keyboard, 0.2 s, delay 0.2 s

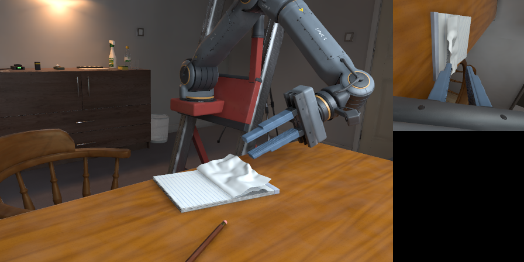R 126 197 674, -86 43 -27, -41 -91 -12, 30. Camera 264, 1 24 97, 100 -3 0

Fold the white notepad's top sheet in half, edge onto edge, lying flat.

-
